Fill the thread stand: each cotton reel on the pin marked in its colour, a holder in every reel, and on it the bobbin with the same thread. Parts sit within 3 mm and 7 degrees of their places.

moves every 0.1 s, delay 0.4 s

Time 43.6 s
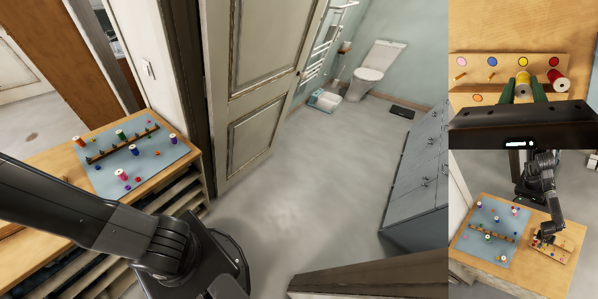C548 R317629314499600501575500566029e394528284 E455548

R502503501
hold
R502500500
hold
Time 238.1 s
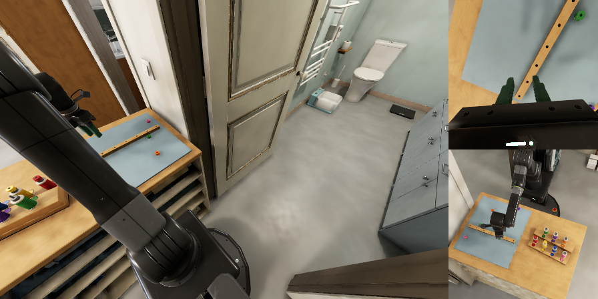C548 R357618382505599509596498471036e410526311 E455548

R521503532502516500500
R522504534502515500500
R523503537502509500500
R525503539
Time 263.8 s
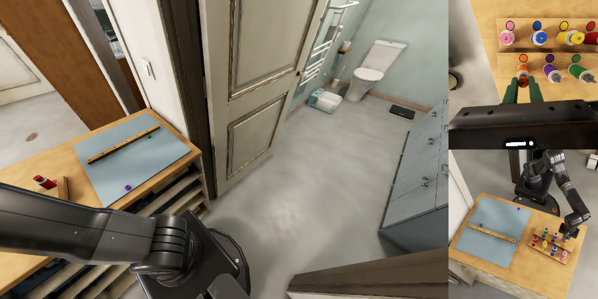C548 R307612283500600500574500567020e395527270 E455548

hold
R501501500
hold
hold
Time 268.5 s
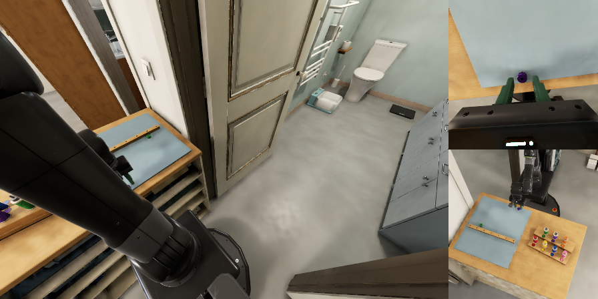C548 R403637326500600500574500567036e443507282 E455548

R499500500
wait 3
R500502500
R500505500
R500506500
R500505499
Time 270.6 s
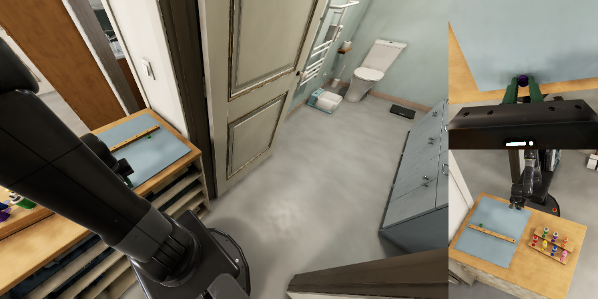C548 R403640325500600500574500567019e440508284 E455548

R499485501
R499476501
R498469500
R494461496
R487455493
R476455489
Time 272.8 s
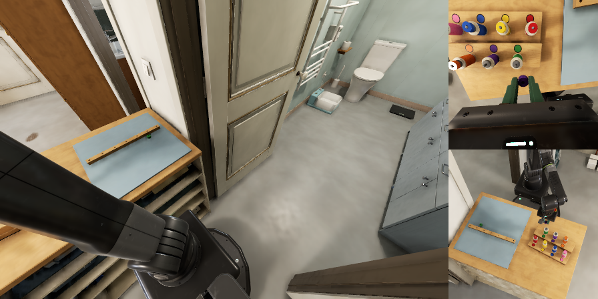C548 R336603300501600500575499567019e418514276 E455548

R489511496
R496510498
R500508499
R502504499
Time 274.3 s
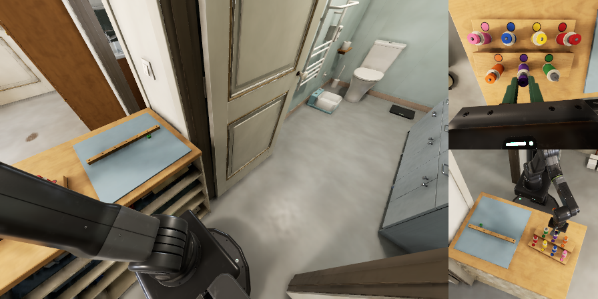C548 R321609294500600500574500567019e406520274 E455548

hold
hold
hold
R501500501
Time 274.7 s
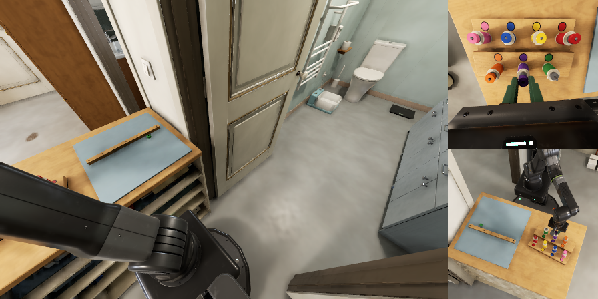C548 R321609293500600500574500567019e406520274 E455548

hold
R501501501
R502502500
R502503500
R502503500
R502503500
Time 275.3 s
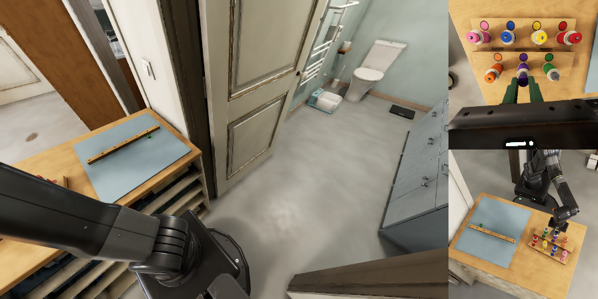C548 R321610293500600500574500567019e406520274 E455548

R502503501
R501503501
R501503500
R501502500
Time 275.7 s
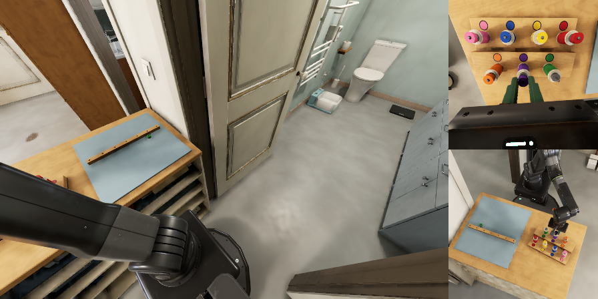C548 R321611293500600500574500567019e405520274 E455548

hold
hold
R502500500
hold
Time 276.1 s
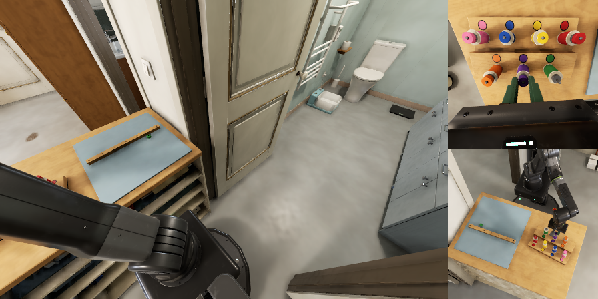C548 R321613293500600500574500567019e405520274 E455548

hold
R501499500500500500516
hold
hold
hold
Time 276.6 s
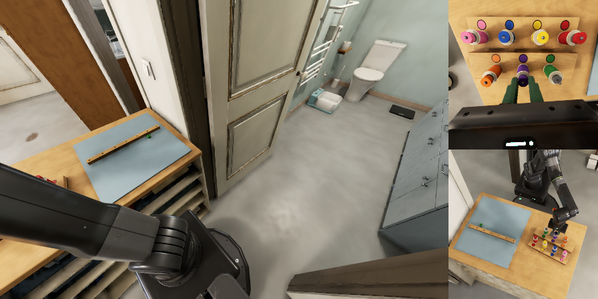C548 R321613293500600500574500567019e405520274 E455548

hold
hold
hold
hold
R502492500
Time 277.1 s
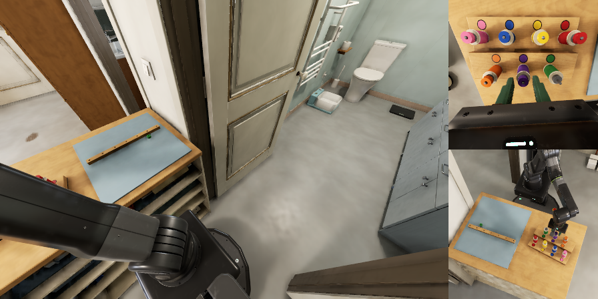C548 R321613293500600500574500567035e405520274 E455548

R502485501
R505478505
R510476512
R518483523
R524493533
R528497539
R531498541
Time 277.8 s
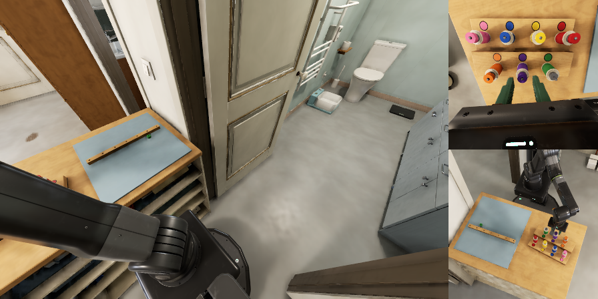C548 R323605296500600500574500567035e408518275 E455548

R533501542
R534504542
R533506541
R531506541
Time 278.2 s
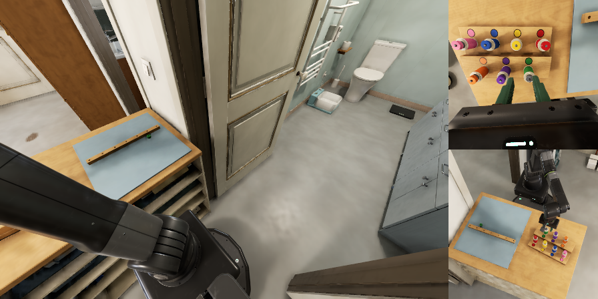C548 R332604309500600500574500567035e416515280 E455548

R530507541
R530509542
R531509541
R531508541
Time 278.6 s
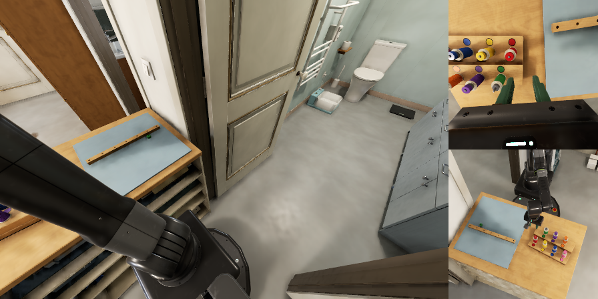C548 R346606327500600500574500567035e422513286 E455548

R530508539
R529509539
R530508539
R531507540
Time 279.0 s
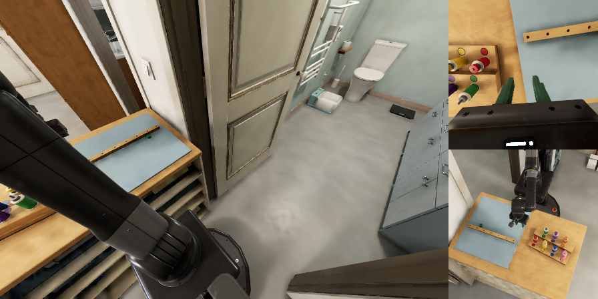C548 R359609345500600500574500567035e424514292 E455548

R531508540
R530510539
R529511539
R530511539
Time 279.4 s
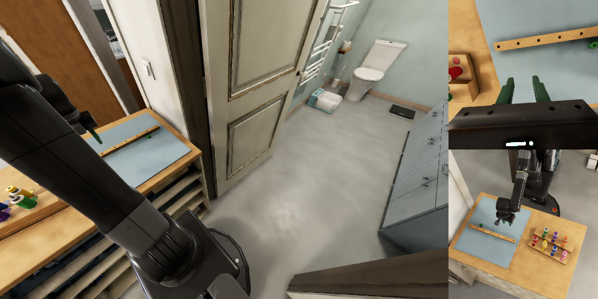C548 R372613362500600500574500567035e425515300 E455548

R530510538
R529509536
R526510533
R522513530
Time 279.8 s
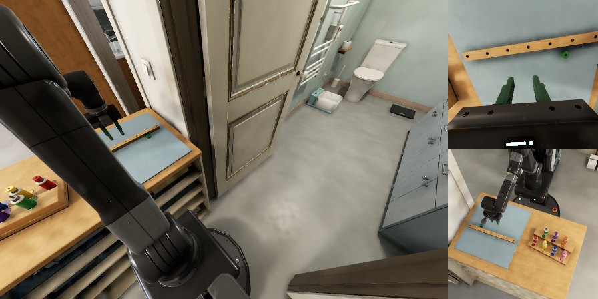C548 R385618380500600500574500567035e426518310 E455548

R515519520
R509522511
R504521504
R502519501
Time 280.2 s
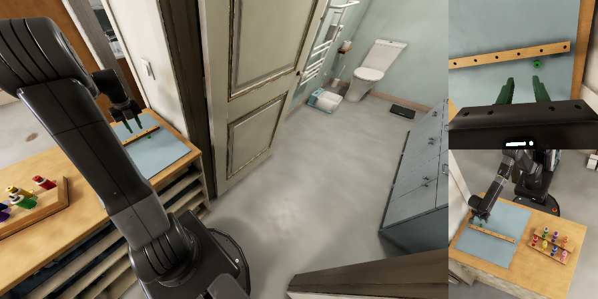C548 R396623395500600500574500567035e427523320 E455548

R501515499
R501511498500500501500
hold
hold
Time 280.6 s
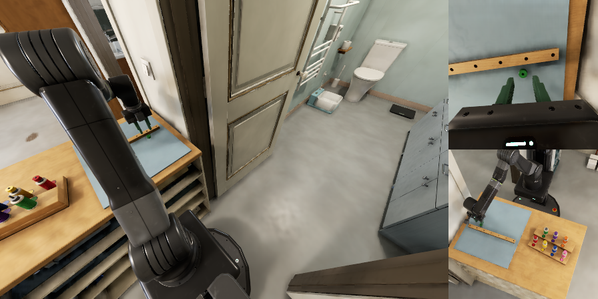C548 R400632400500600500574500567035e426526325 E455548

R500499499
hold
hold
hold
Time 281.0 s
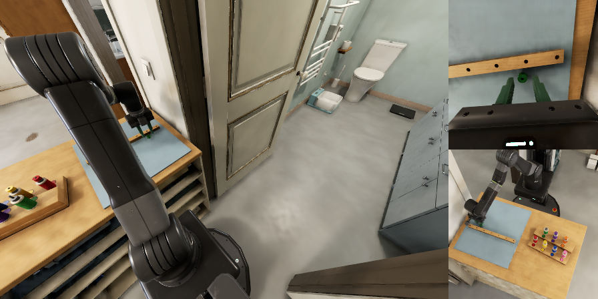C548 R400636400499600500574501567035e425527327 E455548

hold
R499499498
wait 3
R501502499
R501505499
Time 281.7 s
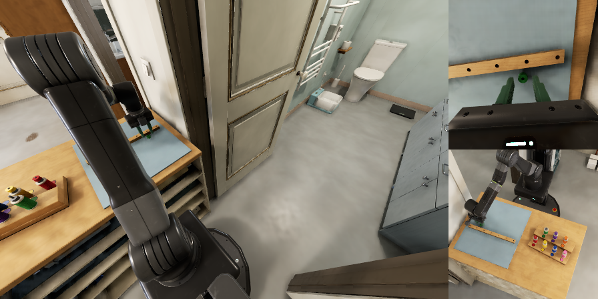C548 R400636400499600500574501567035e425527326 E455548

R501507499
R501507499
R501506499
R501504499
R500502499
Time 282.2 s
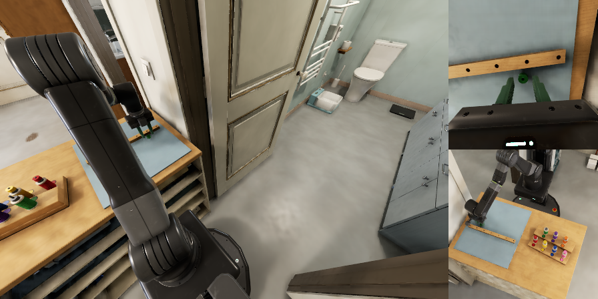C548 R400638400499600500574501567035e425528327 E455548

hold
R500500499500500500465
hold
hold
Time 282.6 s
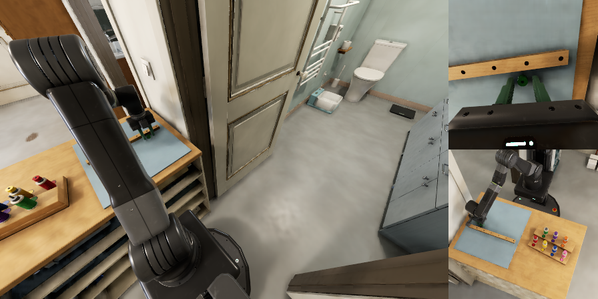C548 R400640400499600500574501567035e424528328 E455548

hold
hold
hold
hold
hold
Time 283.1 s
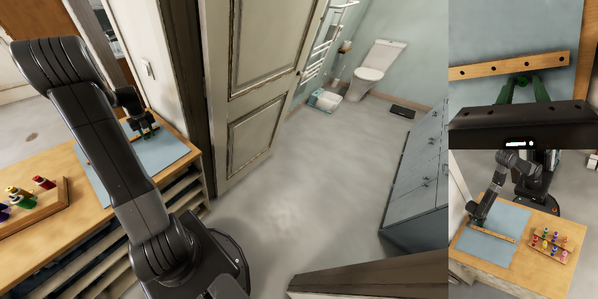C548 R400641400499600500574501567024e424528328 E455548

R500492499
R500484499
R500476498
R500469498
R498462496
R494458492
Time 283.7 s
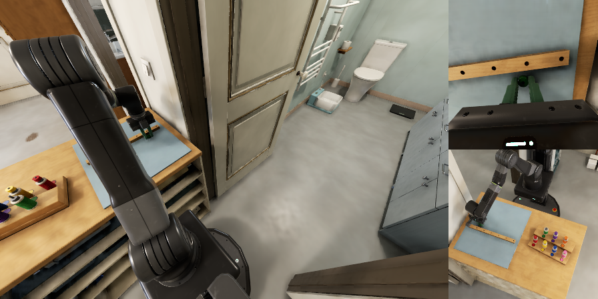C548 R400639400499600500574501567020e425527327 E455548

R488459482
R483464472
R478475463
R475485457
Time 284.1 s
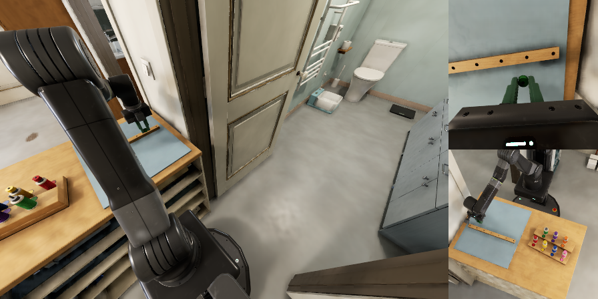C548 R399625399499600500575501567020e428522320 E455548

R472492456
R471494456
R471494456
R472492455500500500500
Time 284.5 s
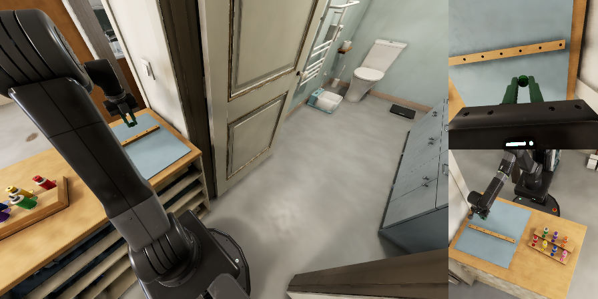C548 R391612386500600500574500567020e429516308 E455548

R472493455
R471494455
R470494457
R470494458
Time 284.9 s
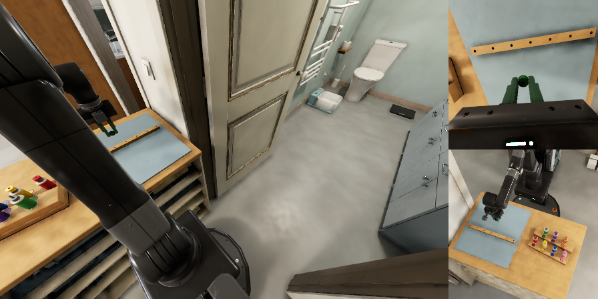C548 R378609367500600500574500567020e429513298 E455548

R472496457
R473497455
R473497455
R472496456
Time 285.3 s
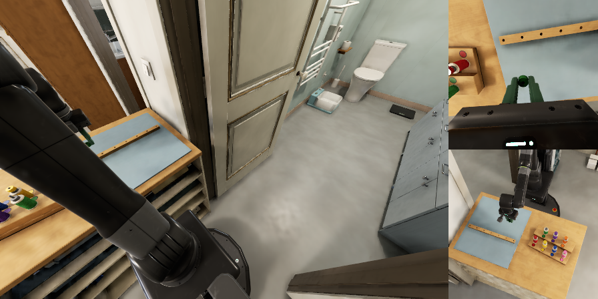C548 R364606346500600500574500567020e428512290 E455548

R471495460
R472494463
R475496465
R479497467
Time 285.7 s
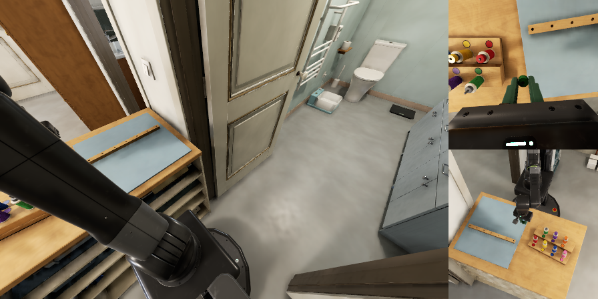C548 R353605330500600500574500567020e425512284 E455548

R483498472
R486500478
R491506484
R495511489
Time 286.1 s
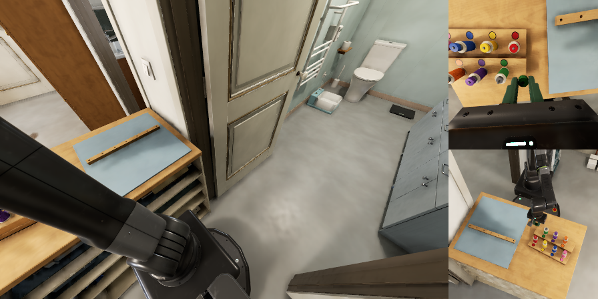C548 R341603314500600500574500567020e421513280 E455548

R498511494
R500509498
hold
R501501500
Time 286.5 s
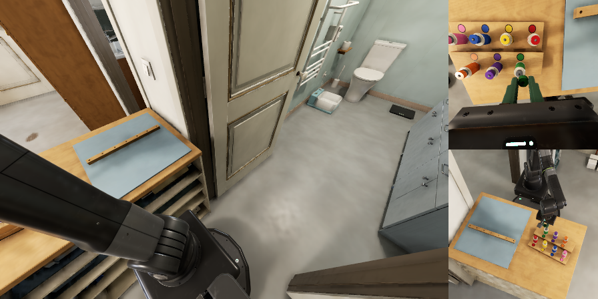C548 R336605305500600500575500567020e418514278 E455548

hold
hold
hold
hold
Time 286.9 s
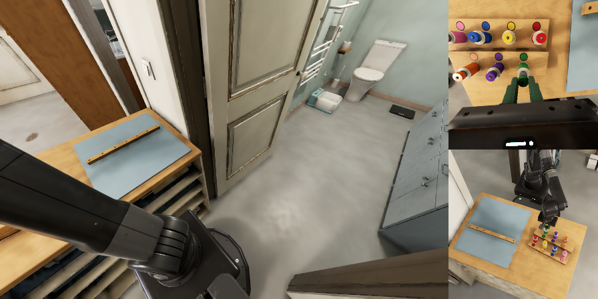C548 R335608304500600500574500567020e416515277 E455548

R502499501
R503499502
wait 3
R500501498
R500502497
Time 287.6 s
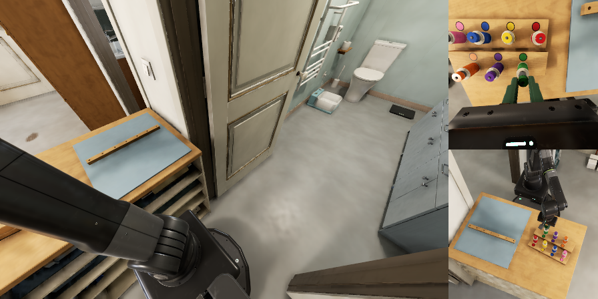C548 R335608304500600500574500567020e417515278 E455548

R500502498
R501502500
R501502500
R501502500
R501501500
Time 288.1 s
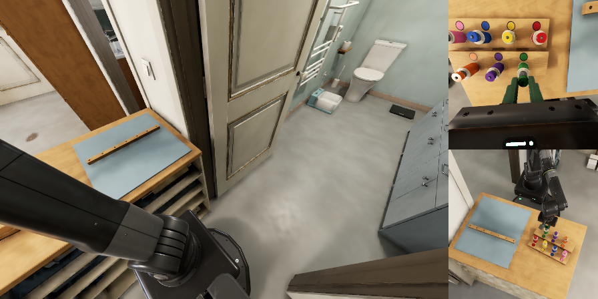C548 R335609303500600500574500567020e416515277 E455548

R501501501
R501502501
R502503500
R502503500
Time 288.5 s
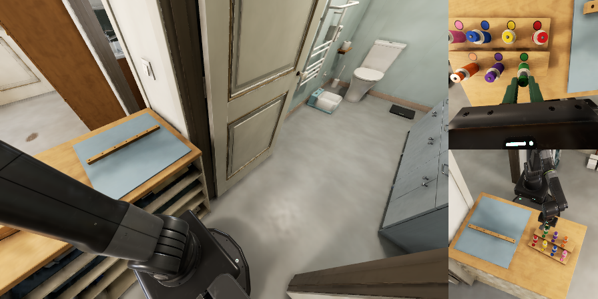C548 R335610303500600500574500567020e416515277 E455548

R502503500
R502503500
R502503500
R502503500
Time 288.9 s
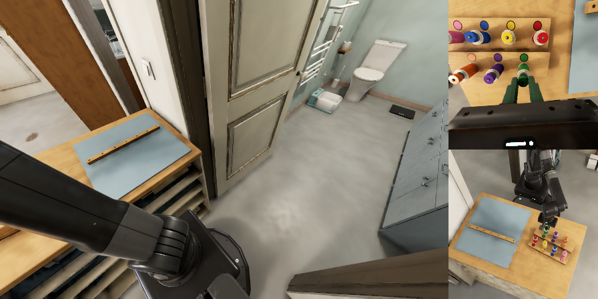C548 R335611304500600500574500567020e415515278 E455548

R501502501
R501501500
hold
hold
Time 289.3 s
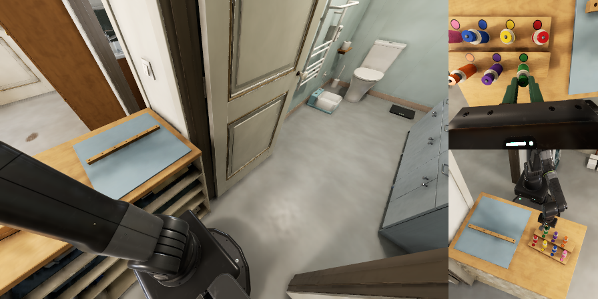C548 R335613304500600500574500567020e415515278 E455548

hold
R501500500500500500516
hold
hold
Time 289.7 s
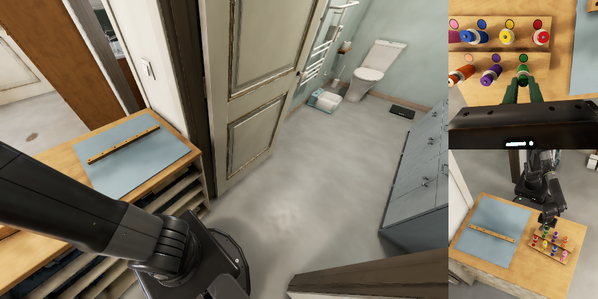C548 R335614304500600500574500567020e415515278 E455548

hold
hold
hold
hold
hold
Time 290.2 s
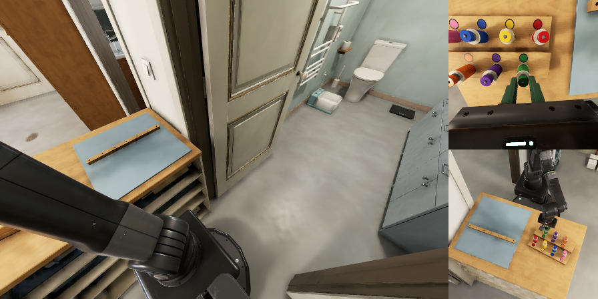C548 R335614304500600500574500567036e415515278 E455548

R502492500
R502483500
R501474500
R500468498500500500540
R499466489500500500540
R498467480500500500540
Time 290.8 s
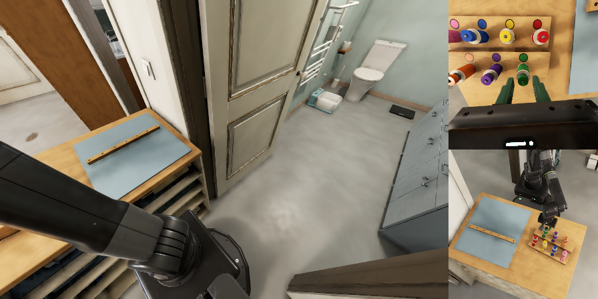C548 R335610304500600500574500567036e416515277 E455548

R497473476500500500540
R496480476500500500540
R496484478500500500540
R497485482500500500537
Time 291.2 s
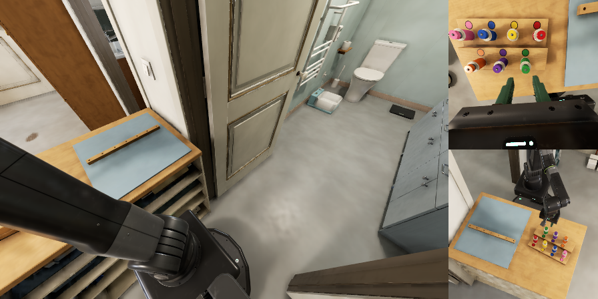C548 R334597299500600500574500567036e420513275 E455548

R498487486
R500491490
R500495495
hold
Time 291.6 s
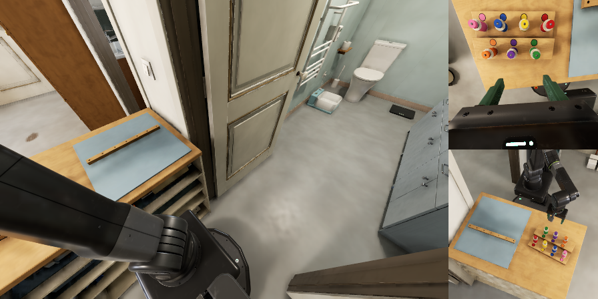C548 R332589290500600501575500567076e422513273 E455548

hold
hold
hold
hold
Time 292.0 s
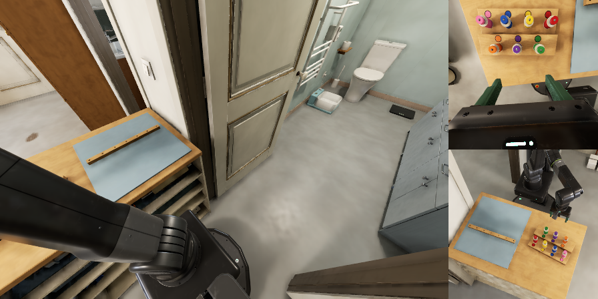C548 R332587287500600500575500567110e422512272 E455548

hold
hold
hold
hold
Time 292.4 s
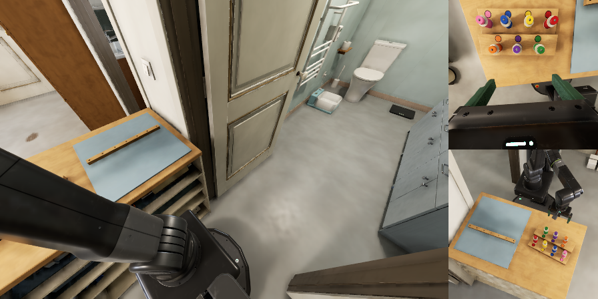C548 R332587287500600500575500567110e422512272 E455548

hold
hold
hold
hold
